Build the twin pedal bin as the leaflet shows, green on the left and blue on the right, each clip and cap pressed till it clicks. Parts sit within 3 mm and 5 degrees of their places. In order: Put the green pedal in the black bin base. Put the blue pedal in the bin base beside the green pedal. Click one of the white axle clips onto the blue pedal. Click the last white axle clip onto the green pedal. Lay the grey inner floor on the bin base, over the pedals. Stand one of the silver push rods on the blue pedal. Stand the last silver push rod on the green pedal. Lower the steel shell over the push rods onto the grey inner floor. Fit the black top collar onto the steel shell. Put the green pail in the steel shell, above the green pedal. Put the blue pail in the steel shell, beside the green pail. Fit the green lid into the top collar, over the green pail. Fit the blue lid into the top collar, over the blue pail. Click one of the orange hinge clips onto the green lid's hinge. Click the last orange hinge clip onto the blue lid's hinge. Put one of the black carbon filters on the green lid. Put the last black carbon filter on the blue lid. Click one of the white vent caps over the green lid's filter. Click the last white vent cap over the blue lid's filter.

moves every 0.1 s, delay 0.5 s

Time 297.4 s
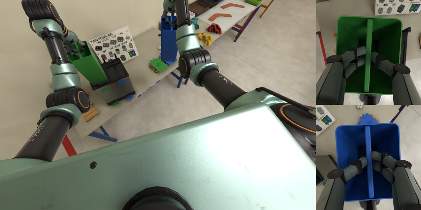C566 R519588414505591542600496496004t500491645i512512646m488512646e535577325 L389605378478591535587502549004t500511645i512489646m488490647e422586288

L501500497
L501504497
L501507497
L501510498
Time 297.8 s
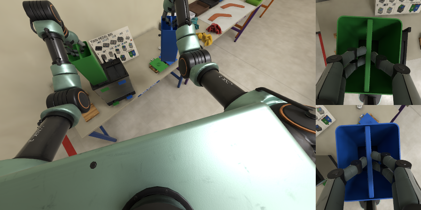C566 R519588414505591542600496496004t500491645i512512646m488512646e535577325 L389605378478591535587502549004t500511645i512489646m488490647e422587288

L501513498
L500518498
L500523498
L500527498
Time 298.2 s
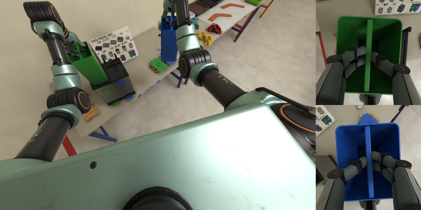C566 R519588414505591542600496496004t500491645i512512646m488512646e535577325 L389606378478591535587502549004t500511645i512489646m488490647e422587288

L501529498
L501528498
L501528498
L501527498
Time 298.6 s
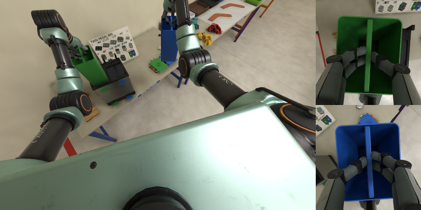C566 R519588414505591542600496496004t500491645i512512646m488512646e535577325 L389612378478591535587502549004t500511645i512489646m488490647e422590286

L501526498
L501526498
L501525499
L501523498
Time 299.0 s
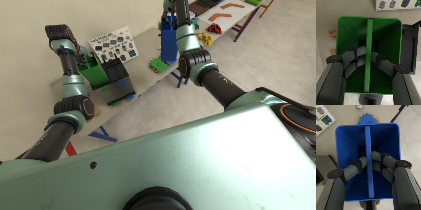C566 R519588414505591542600496496004t500491645i512512646m488512646e535577325 L389625378478591534587502549004t500511645i512489646m488490647e423594284

L501518498
L501514497
L501506498
hold
